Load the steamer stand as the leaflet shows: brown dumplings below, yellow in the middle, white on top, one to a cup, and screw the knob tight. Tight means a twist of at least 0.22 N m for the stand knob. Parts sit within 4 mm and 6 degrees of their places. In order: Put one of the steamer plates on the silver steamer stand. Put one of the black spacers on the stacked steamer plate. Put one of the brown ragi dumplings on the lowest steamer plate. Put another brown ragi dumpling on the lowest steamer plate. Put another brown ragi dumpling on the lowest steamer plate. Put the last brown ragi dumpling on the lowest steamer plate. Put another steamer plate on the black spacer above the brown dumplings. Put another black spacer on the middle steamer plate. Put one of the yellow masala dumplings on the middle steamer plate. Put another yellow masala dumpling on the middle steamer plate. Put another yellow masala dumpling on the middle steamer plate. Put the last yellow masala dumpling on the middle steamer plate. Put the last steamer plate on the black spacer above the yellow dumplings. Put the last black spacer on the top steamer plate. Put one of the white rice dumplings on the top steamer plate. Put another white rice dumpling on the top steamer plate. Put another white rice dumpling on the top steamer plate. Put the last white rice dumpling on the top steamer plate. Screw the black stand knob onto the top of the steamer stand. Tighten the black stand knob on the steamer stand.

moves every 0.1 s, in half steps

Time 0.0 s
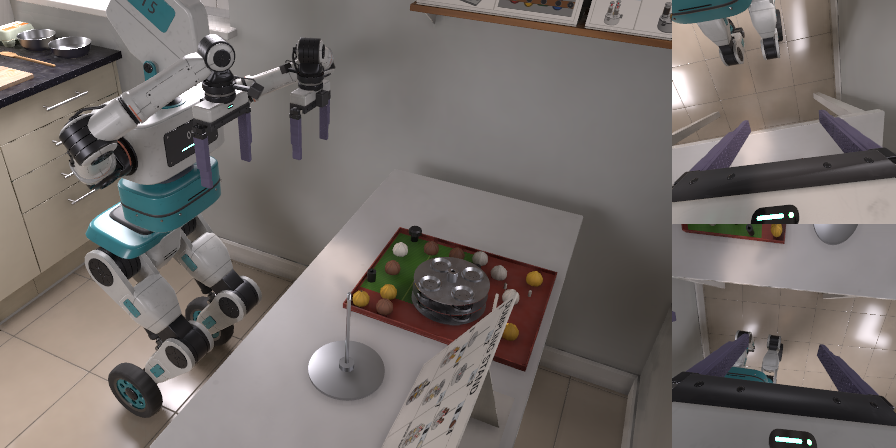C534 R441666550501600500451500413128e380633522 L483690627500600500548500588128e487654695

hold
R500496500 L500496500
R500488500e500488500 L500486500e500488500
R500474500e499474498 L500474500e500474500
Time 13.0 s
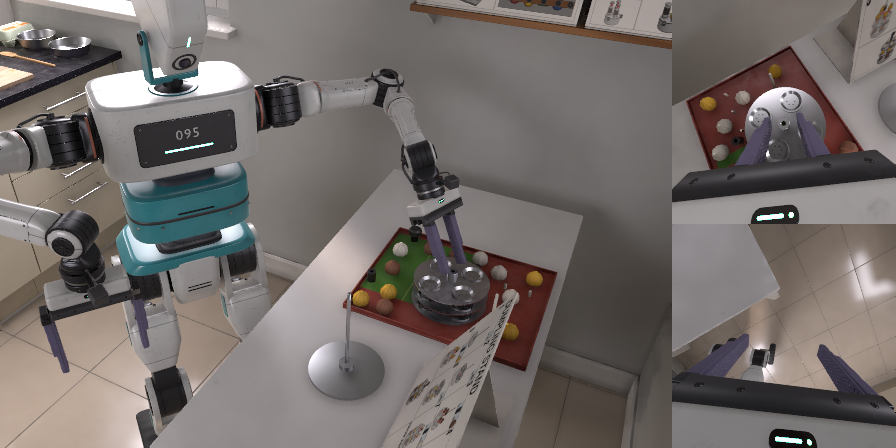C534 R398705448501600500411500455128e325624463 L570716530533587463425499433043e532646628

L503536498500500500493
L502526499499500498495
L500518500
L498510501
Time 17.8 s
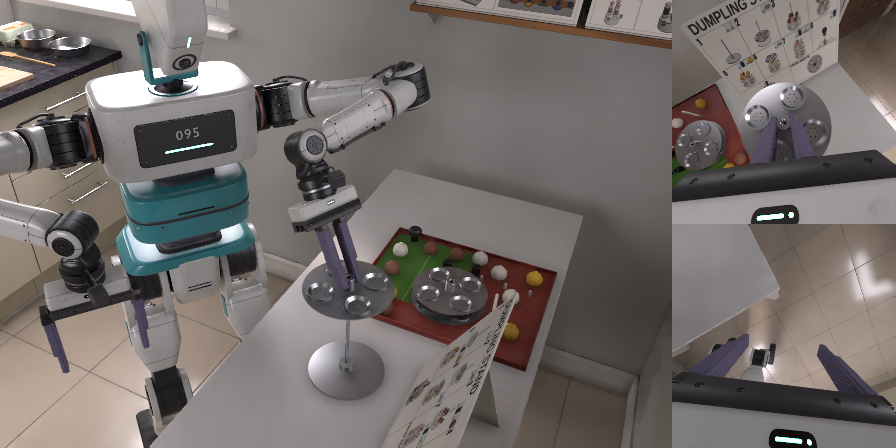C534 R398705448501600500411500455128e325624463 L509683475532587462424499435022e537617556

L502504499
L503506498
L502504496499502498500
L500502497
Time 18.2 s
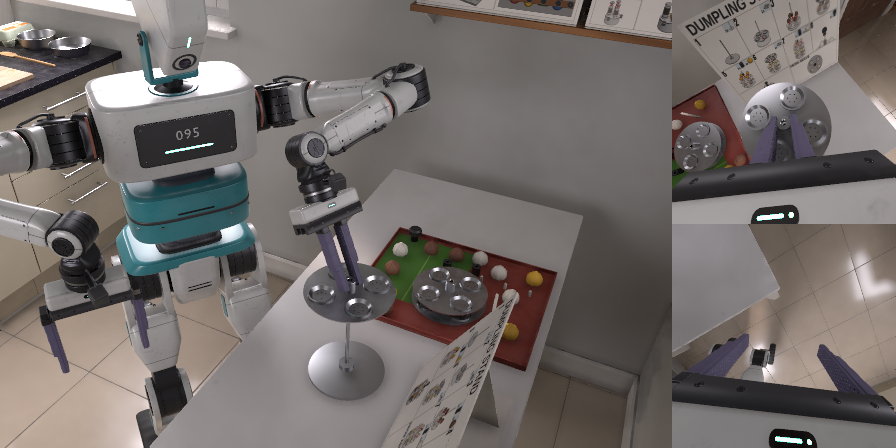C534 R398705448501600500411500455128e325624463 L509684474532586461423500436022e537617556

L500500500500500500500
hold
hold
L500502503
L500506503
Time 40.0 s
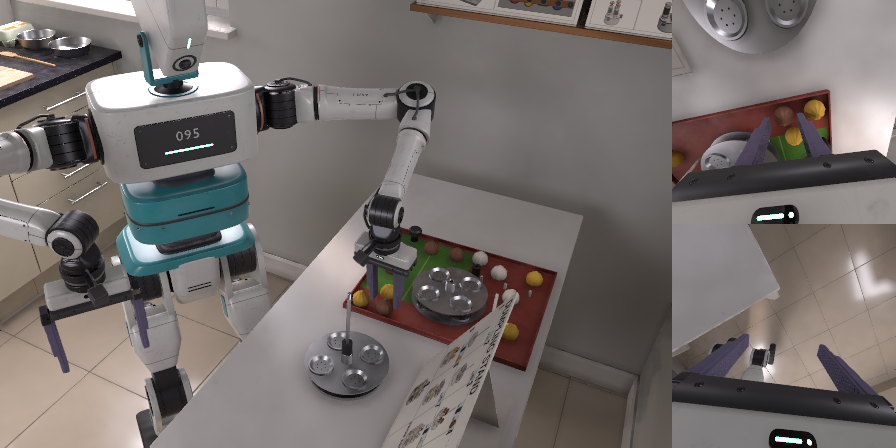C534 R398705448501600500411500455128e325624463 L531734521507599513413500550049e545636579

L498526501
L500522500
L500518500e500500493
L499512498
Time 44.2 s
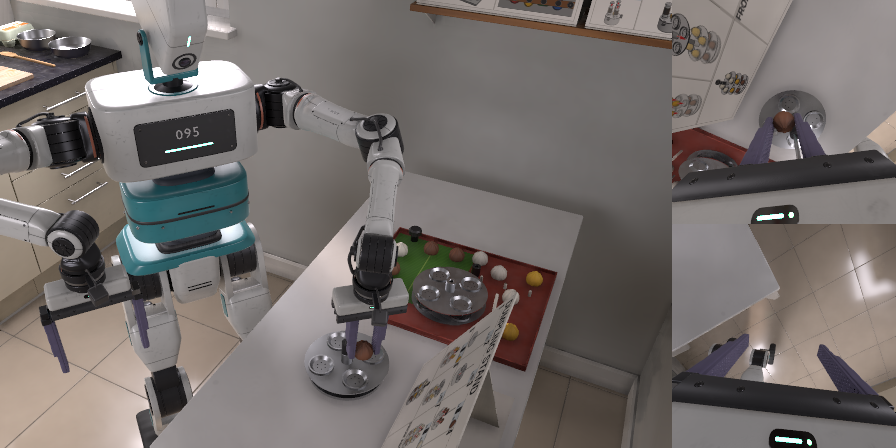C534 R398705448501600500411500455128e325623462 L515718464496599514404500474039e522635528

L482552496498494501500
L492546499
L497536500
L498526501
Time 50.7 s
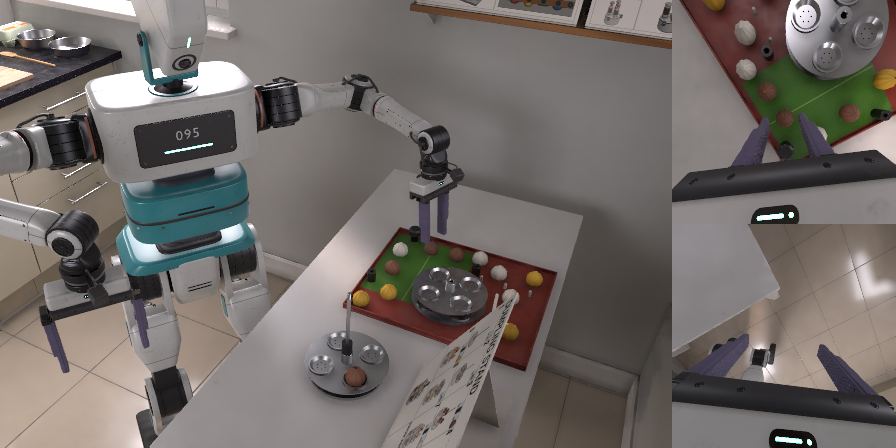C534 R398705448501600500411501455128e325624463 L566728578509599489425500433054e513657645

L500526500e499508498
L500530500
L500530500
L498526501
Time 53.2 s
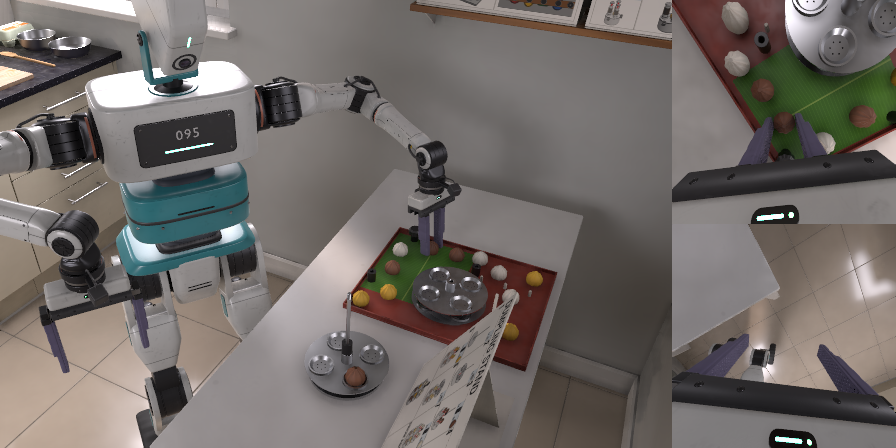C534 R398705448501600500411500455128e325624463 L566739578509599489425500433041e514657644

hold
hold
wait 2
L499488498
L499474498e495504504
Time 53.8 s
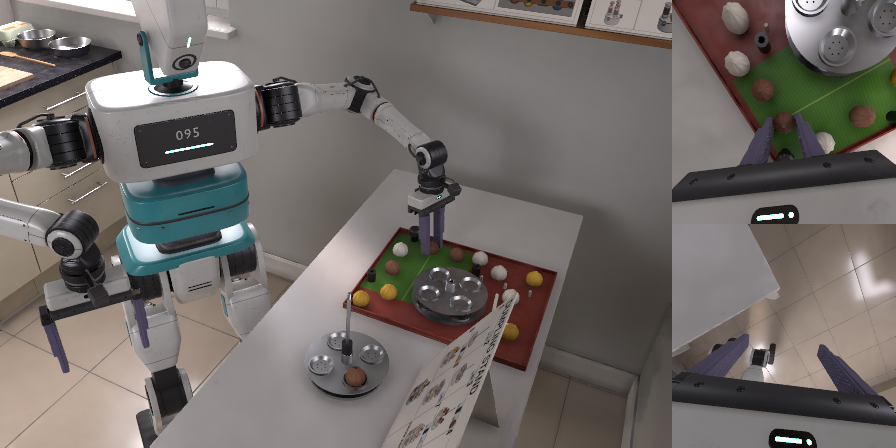C534 R398705448501600500411500455128e325624463 L566738578509599489425500433039e514657644

L500456500
L499442498
L491432487500502500500e502496499
L478430469500504500500
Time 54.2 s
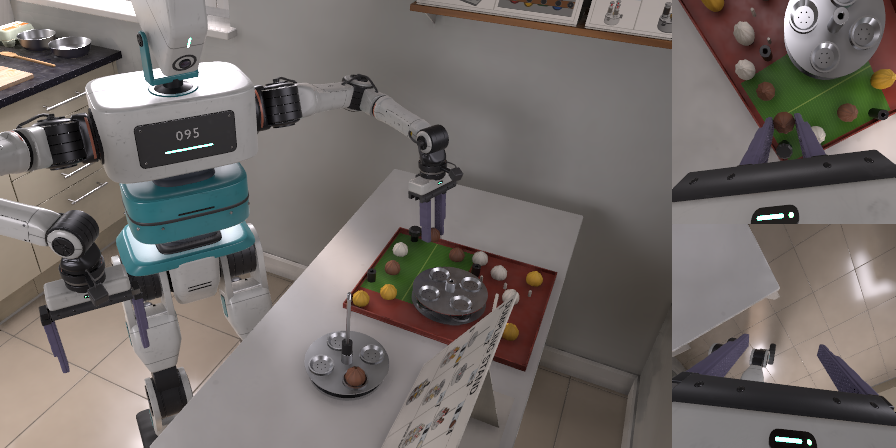C534 R398705448501600500411500455128e325624463 L565726577509599489425500434039e513657645

L460448445500508500500
L445472424501512502500e537488473
L435484414501512502500
L433486410500514500500
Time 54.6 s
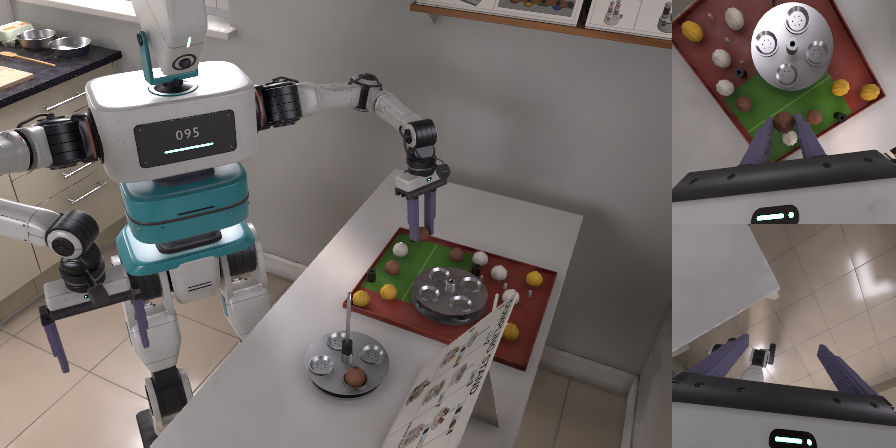C534 R398705448501600500411500455128e325624463 L554717562508599489420500440039e520654639

L434486412500514500500e556474447
L438486411498514501500
L438484411498514501500
L437480412500514503500
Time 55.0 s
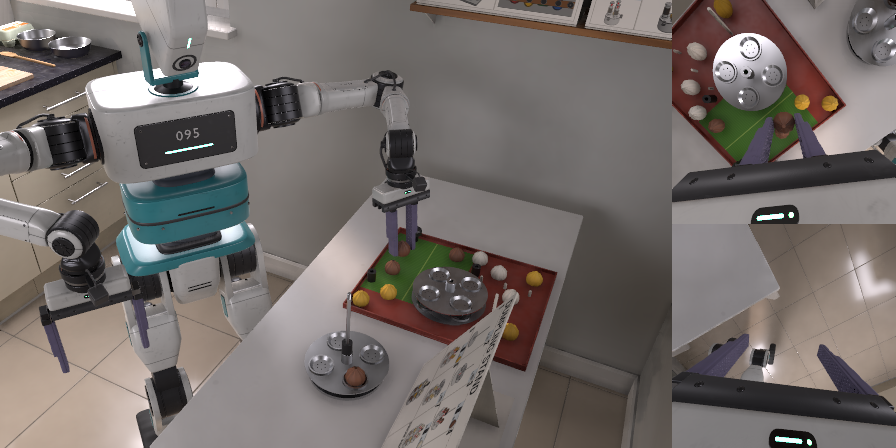C534 R398705448501600500411500455128e325624463 L541715545508599488415500447039e533646625

L437480412498514501500
L434482412498512501500
L434490412498512501500e534444389
L437498410498512501500
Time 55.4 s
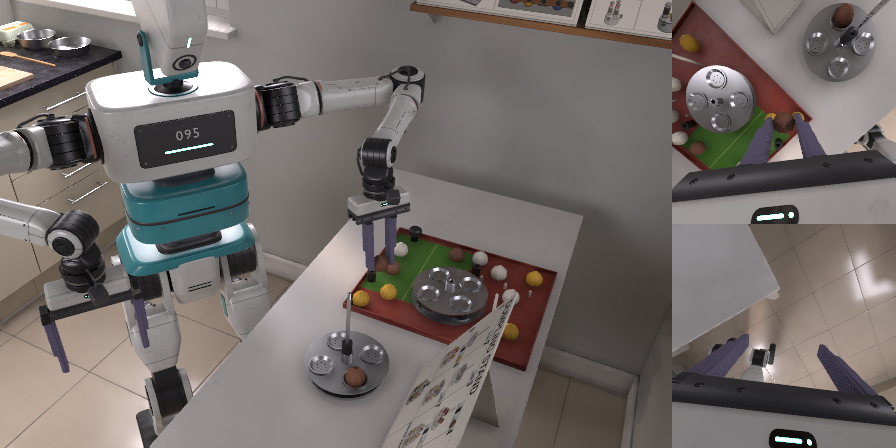C534 R398705448501600500411500455128e325624463 L525711523506599488410500457039e543634602

L443506408498512501500
L446512408498512501500
L450516410498512501500
L454522415498510501500e484486396
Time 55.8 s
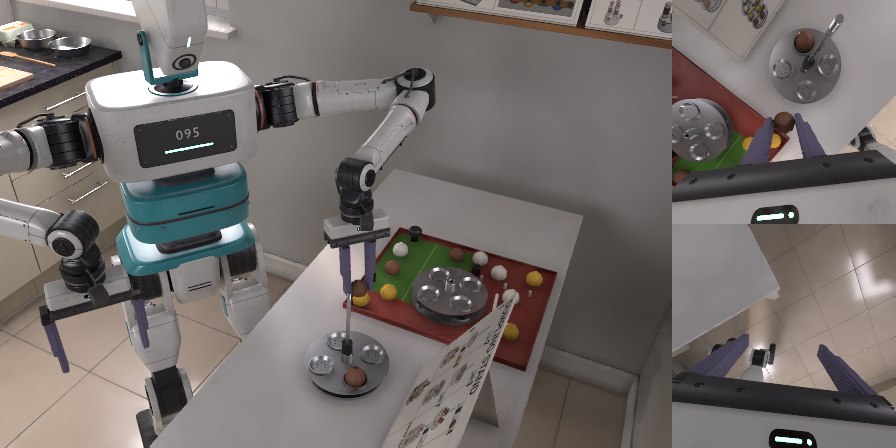C534 R398705448500600500411500455128e325624463 L513713503505599488406500465039e544627575

L457532423498508501500
L462540434497508500500
L477548458
L493552480
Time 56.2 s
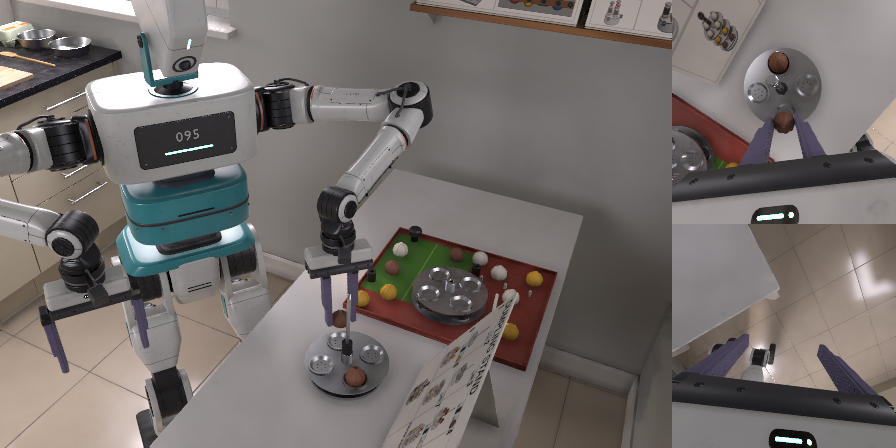C534 R398705448501600500411500455128e325624463 L504722489504599488404500470039e540629557

L503546493
L502534499498502501500
L501516502
hold
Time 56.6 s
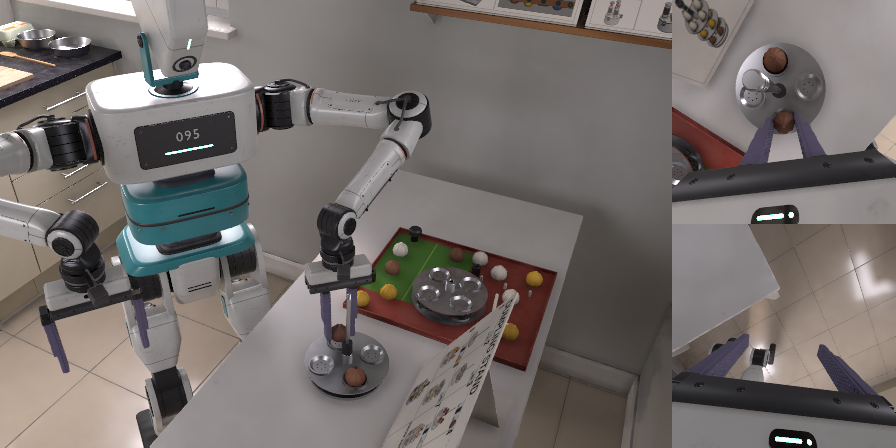C534 R398705448501600500411500455128e325624463 L505730488504599487404500471039e540632555

hold
hold
L500504497
L499508496
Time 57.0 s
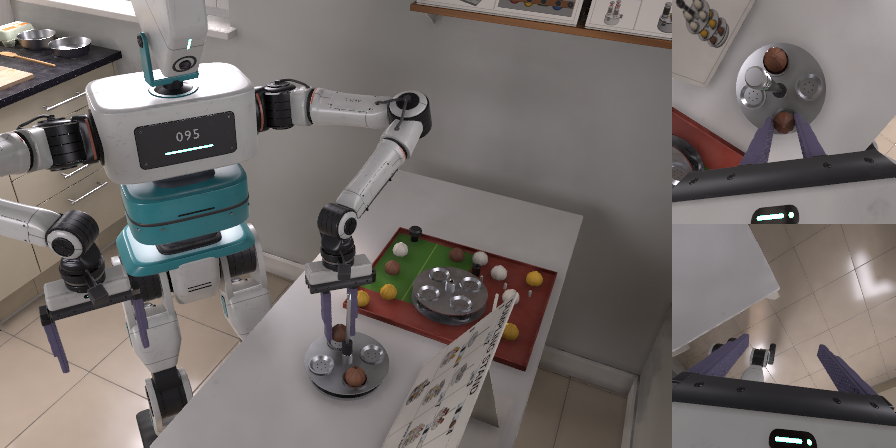C534 R398705448501600500411500455128e325624463 L505730488504599487404500471039e540633555

L499510496
L499510498500498500500
L500508500
L500506500
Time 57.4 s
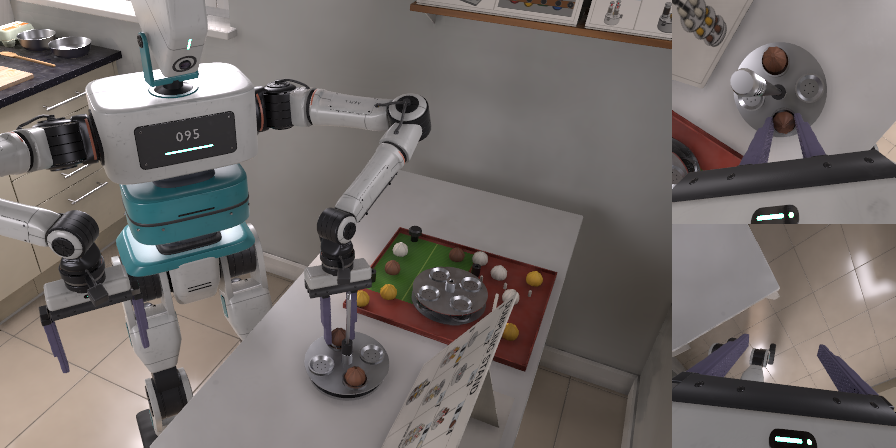C534 R398705448501600500411500455128e325624463 L504732488504599487404500470039e539634554

L498504501
hold
L500500500
hold
L500500500500500500512
L500500500
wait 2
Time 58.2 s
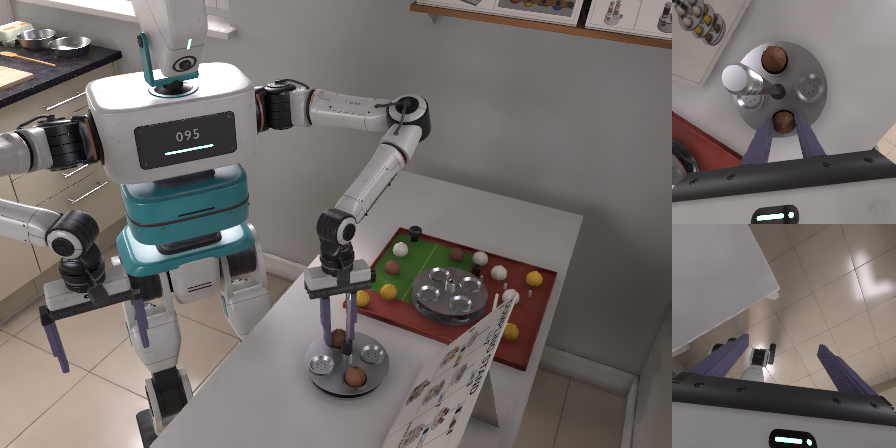C534 R398705448501600500411500455128e325624463 L504732488504599487405500470039e539634554

hold
hold
hold
hold
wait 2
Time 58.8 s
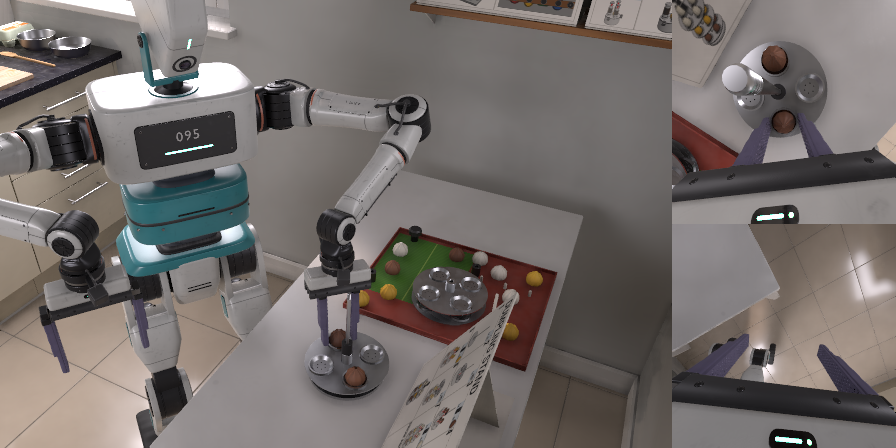C534 R398705448501600500411500455128e325624463 L504732488504599487405500470051e539634554

L500488500e499488498
L500476500
L500462500
L501450504500500500505
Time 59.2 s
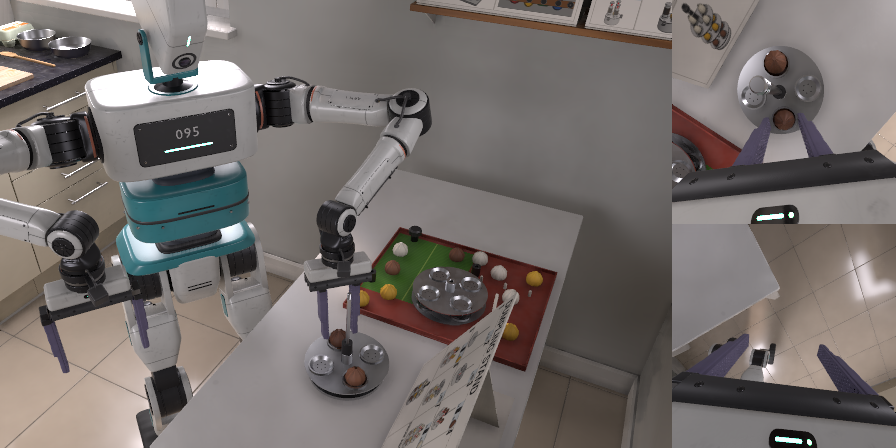C534 R398705448501600500411500455128e325623462 L504726488504599486405499470051e540631555

L510444520503496500500
L520446542506488501503
L534452567507480503500
L544460584508476504500
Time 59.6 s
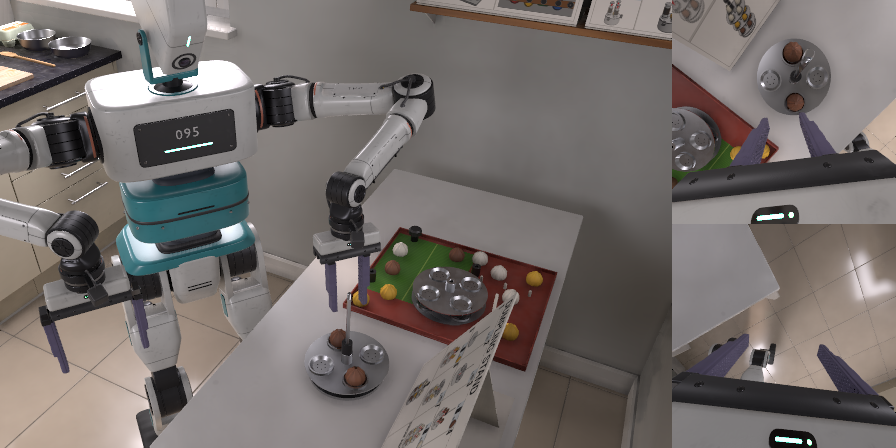C534 R398705448501600500411501455128e325623463 L509716497504599489407500462056e543627566

L555474586511476505500
L565486584511476505500e509508595
L573498581508476504500
L576504578507476503500
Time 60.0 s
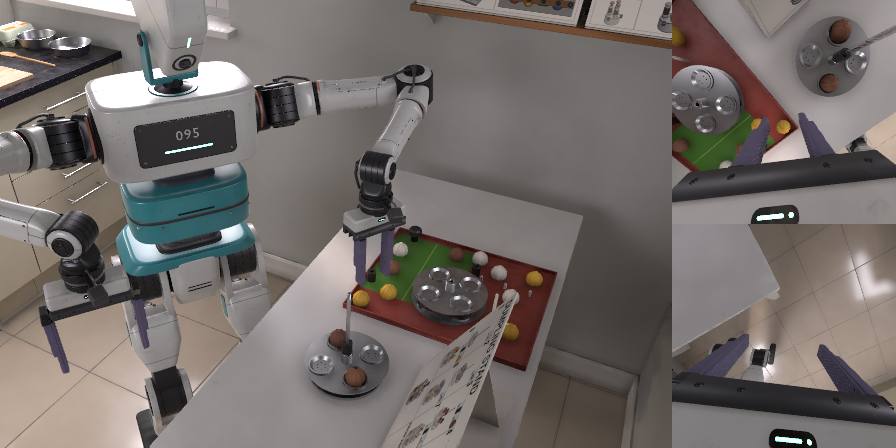C534 R398705448501600500411501455128e325624463 L525712517501600496417499444054e545629588

L578508577507478503500
L575512574508478504500
L576512571508478504500
L578510570507478503500
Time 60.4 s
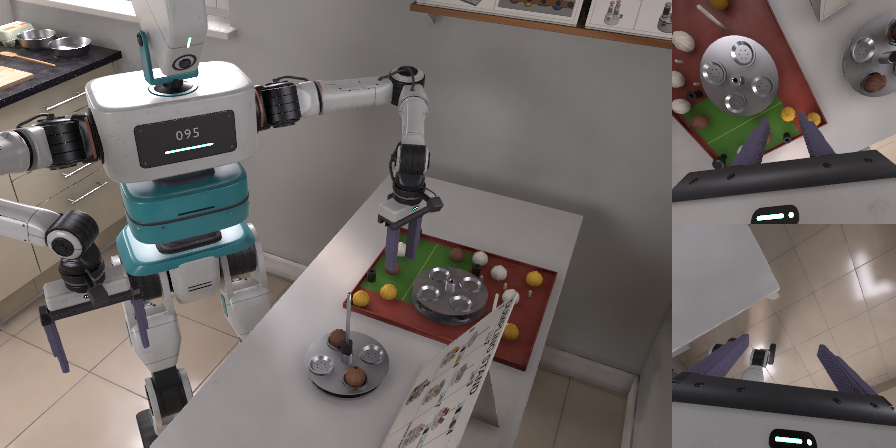C534 R398705448501600500411501455128e325624463 L541714533498600500428499431054e542637606

L577510573507478503500
L577508575505478504500
L577508573505478504500
L577506573505478504500
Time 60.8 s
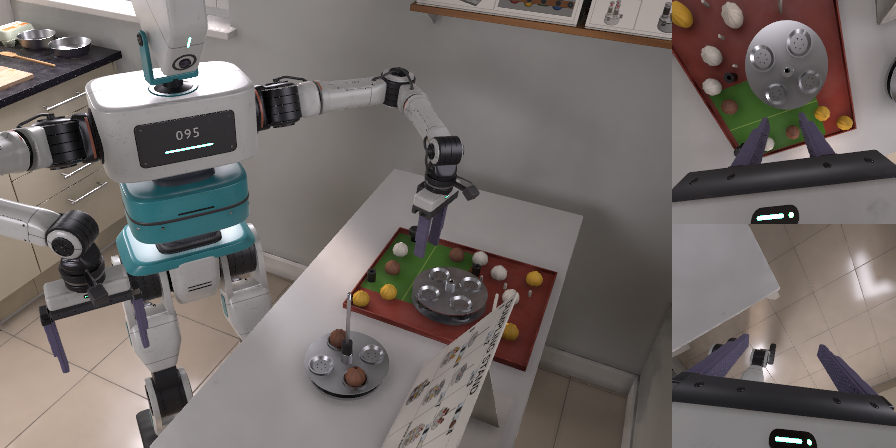C534 R398705449501600500411501455128e325624463 L558716550494600503441499420054e538642618

L576506571505478504500e486518522
L574506572505478504500
L576508571504478505500
L574514568504478505500
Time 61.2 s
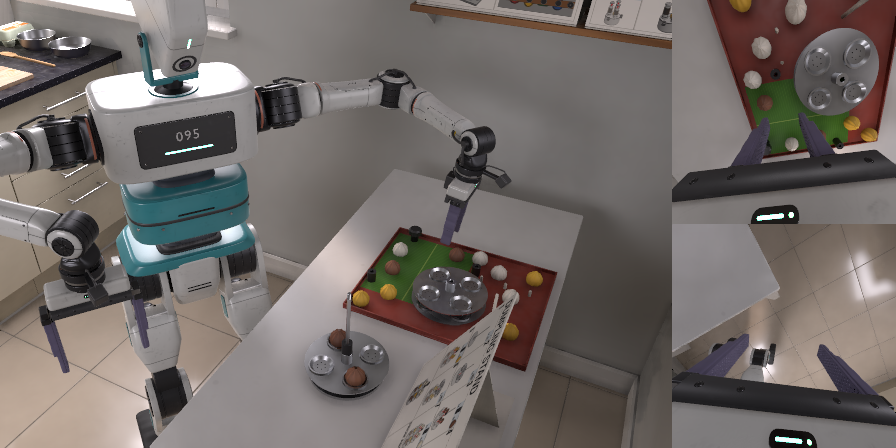C534 R398705448501600500411501455128e325624463 L573717564489599504453499412054e536644622

L555534549504484502500
L533550528503492500500
L515546514502496499500
L505532506
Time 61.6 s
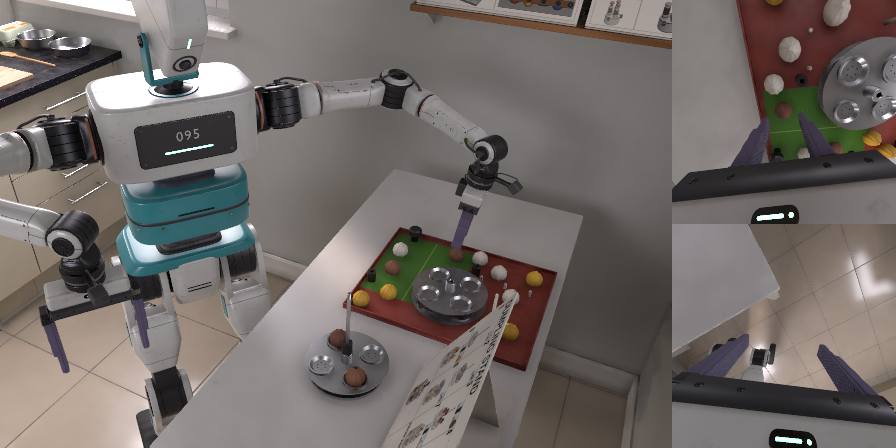C534 R398705448501600500411501455128e325624463 L581727572487599505461499408054e537643620

L500516500
hold
hold
hold
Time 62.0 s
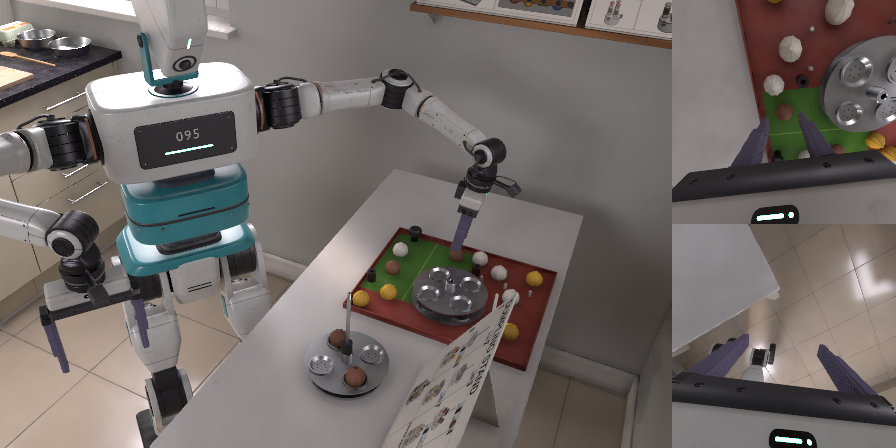C534 R398705448501600500411500455128e325624463 L581728572487599505461500408054e537643620

L500508500
L500518500
L499526498
L499532498
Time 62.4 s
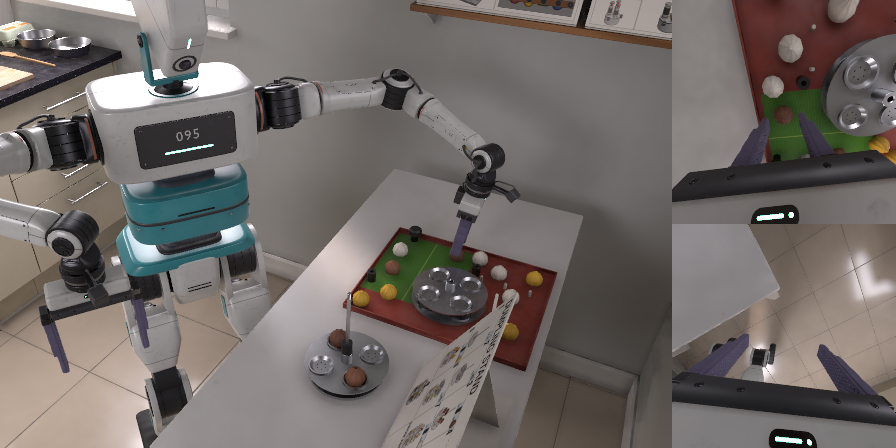C534 R398705448501600500411500455128e325624463 L581732572487599505461500408054e537643619

L498530501
L501526502
L501522502
L500518500500500500500
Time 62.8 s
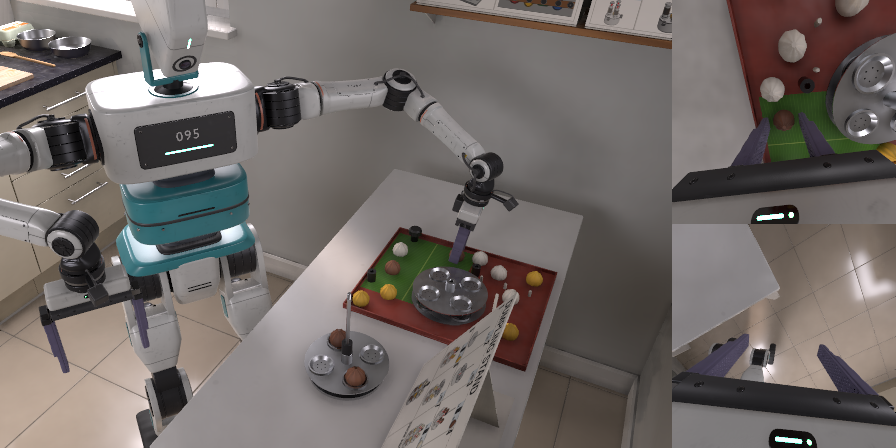C534 R398705448501600500411500455128e325624463 L581738572487599505461500408054e538643617

L500510500
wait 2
L500500500500500500497
L500500500500500500509
hold
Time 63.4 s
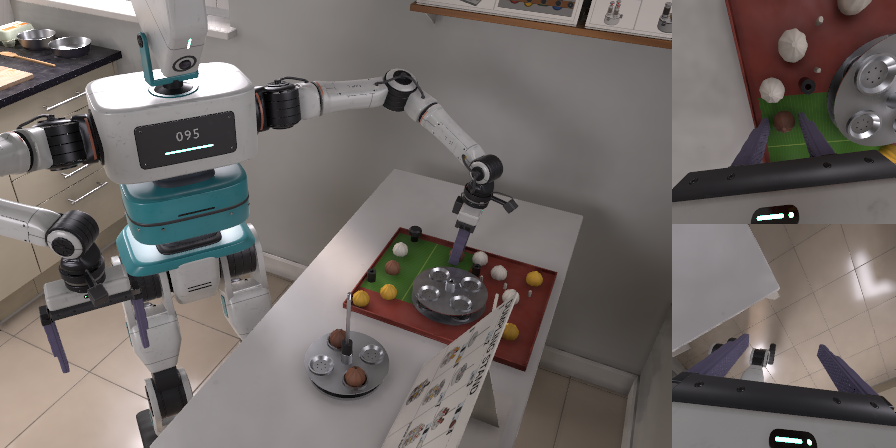C534 R398705448501600500411500455128e325624463 L581739572487599505461500408051e539643616

L500500500500500500497
hold
hold
hold
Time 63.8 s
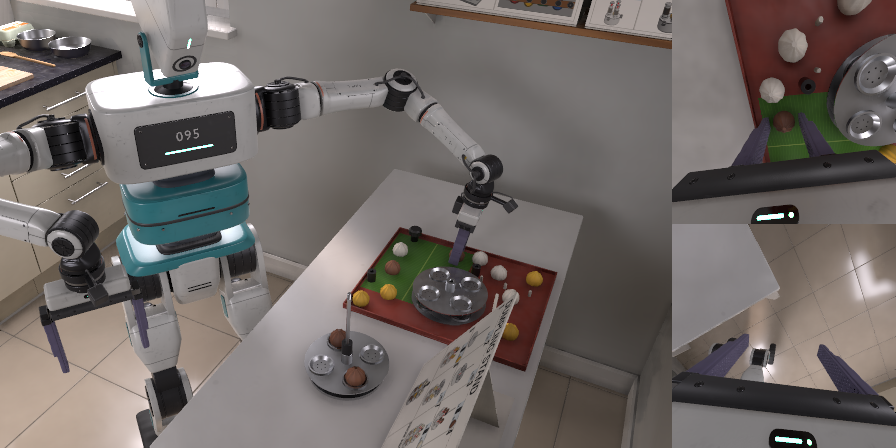C534 R398705448501600500411500455128e325624463 L581739572487599505461500408052e539643616

hold
L500500500500500500497
hold
L500500500500500500497
